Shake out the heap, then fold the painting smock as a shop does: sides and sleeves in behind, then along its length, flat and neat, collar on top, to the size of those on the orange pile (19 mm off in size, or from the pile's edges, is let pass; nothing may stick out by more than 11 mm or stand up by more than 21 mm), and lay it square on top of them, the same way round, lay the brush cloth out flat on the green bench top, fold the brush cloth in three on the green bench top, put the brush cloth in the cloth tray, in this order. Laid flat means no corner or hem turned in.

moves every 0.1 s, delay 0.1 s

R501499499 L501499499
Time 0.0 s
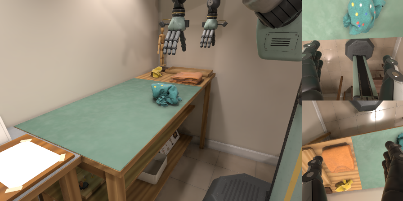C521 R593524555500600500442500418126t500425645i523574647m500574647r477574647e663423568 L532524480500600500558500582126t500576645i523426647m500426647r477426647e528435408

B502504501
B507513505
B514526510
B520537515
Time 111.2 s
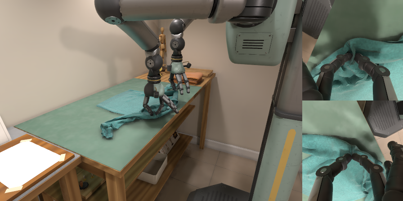C521 R534577495499600501555501416000t500489646i523578645m500505648r477578645e566475553 L504591447500600500400500497000t500511646i523397629m500493648r477398629e477484389

Lt500481491i500505504m500527484r500503503
Lt500471483i500506505m500540470r500506505
Lt500469481i500506505m500543466r500506505
Li500506505r500506505
Li500506505r500506505
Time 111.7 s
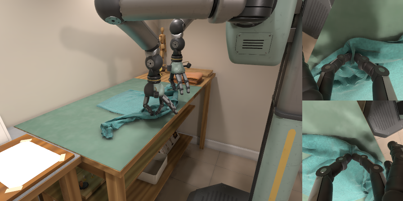C521 R534577495499600501555501416000t500489646i523578645m500505648r477578645e566475553 L503591447500600500400500497000t500510645i523402633m500494647r477402633e477484389

Li500507505r500507505
L501498499i500507504r500507505
L501491496i500505503r500507504
L501485494i500506503r500506504
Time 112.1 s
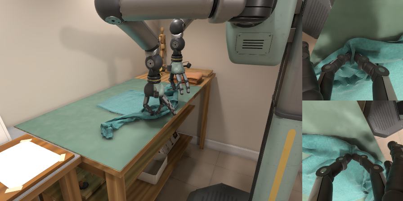C521 R534577495499600501555501416000t500489646i523578645m500505648r477578645e566475553 L504591446500600499400500497000t500510645i523410639m500494647r477409639e477484388

L501483493i500507504r500505503
L501483493r500505503
L502484494i500506503r500502501
L502483494r500502501
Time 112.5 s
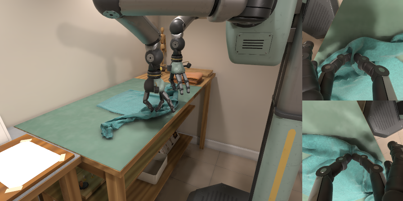C521 R534577495499600501555501416000t500489646i523578645m500505648r477578645e566475553 L504584444500600500400500497000t500510645i523417643m500494647r477416643e477480384

L502483493
L501485494i500502501r500501500e501488493
L501491496
Lr500502501
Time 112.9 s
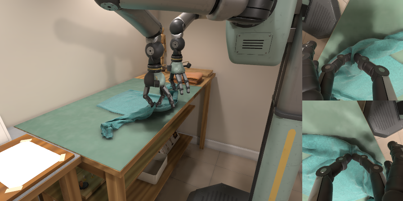C521 R534577495499600501555501416000t500489646i523578645m500505648r477578645e566475553 L504577441500600500400500497000t500510645i523421645m500494647r477418644e477475381

Lr500503501
hold
hold
Lr500502501
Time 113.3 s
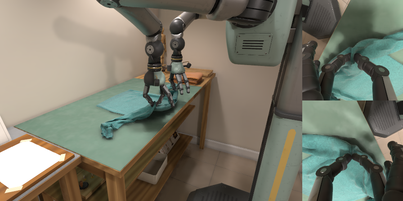C521 R534577495499600501555501416000t500489646i523578645m500505648r477578645e566475553 L504577441500600500400500497000t500510645i523422645m500494647r477421645e477474381

hold
hold
R500491501499503502500 L499490501502497501500
R498480503498507504500e512487507 L496478501504494501500
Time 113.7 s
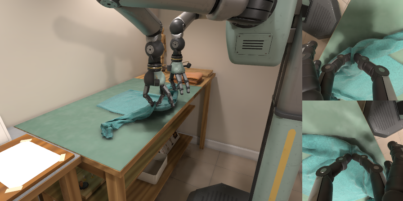C521 R534577495499600501555501416000t500489646i523578645m500505648r477578645e566475553 L504577441500600500400500497000t500510645i523422645m500494647r477423645e477474381

R497472505498509505500 L495472501505492501500
R497471505498509505500 L495471501505491501500
R496471506498509505500 L494471502506490501500
R495472507498509505500 L493471502506491501500
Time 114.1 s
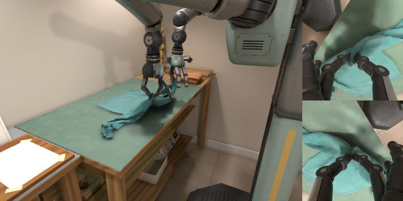C521 R532567497492600498544502410000t500489646i523578645m500505648r477578645e573469557 L502566442498600506401499486000t500510645i523422645m500494647r477423645e478469373

R495472506498509505500 L493472502505491501500
R495471505497509505500e518482505 L493471502505491501500e506485486
R496471506497509505500e519474502 L493471502505491501500
R496471507498509505500 L493471502505491501500e509480487
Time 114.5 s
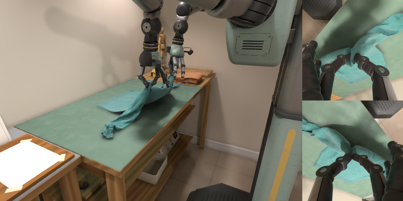C521 R529554500484599496531501405000t500489646i523578645m500505648r477578645e581463560 L498554443495599515404499472000t500510645i523422645m500494647r477423645e481464365

R494470507499508506500 L491470504506492503500
R490469508499506508500 L488467508507494504500e509484487
R487468508499506509500 L486466509508495505500
R486467509500506509500e515488502 L485466509508495505500
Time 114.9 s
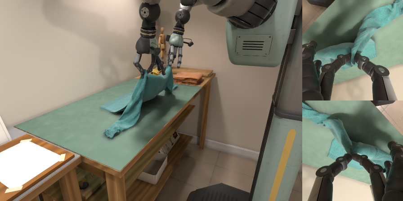C521 R526541503474597496519501402000t500489646i523578645m500505648r477578645e589455561 L493540445489597523408499461000t500510645i523422645m500494647r477423645e485456359

R485466509500506509500 L484466508508494505500
R484465510500506510500 L484465508508494505500
R485465510500506510500 L485465507508495505500
R485465511500506510500 L484465507508495505500
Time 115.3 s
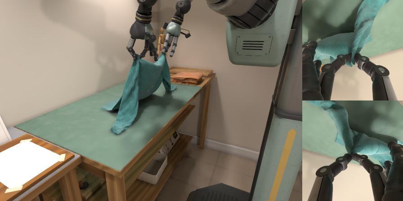C521 R518526508460592499510503401000t500489646i523578645m500505648r477578645e596450562 L486525450480592533412498453000t500510645i523422645m500495647r477423645e488452354

R485465510500506510500e510490499 L484465508508494506500e507491493
R485467509500506509500 L486467508508494506500
R485466509500506510500 L486467508509495505500
R486467509499506510500 L485467508509495505500
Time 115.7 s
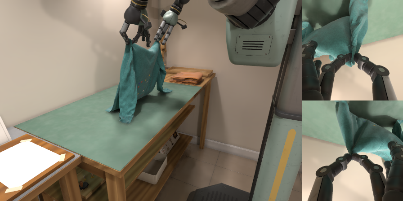C521 R511511512448585503500503400000t500489646i523578645m500505648r477578645e601446561 L478510453469585542416497445000t500510645i523422645m500495647r477423645e491448350

R485466509499506510500 L484467508508494505500
R485466509500506510500e504491496 L485467510508494505500e504491502
R485465510500506510500 L485466511508495506500
R487465510500506509500 L486467509508495506500
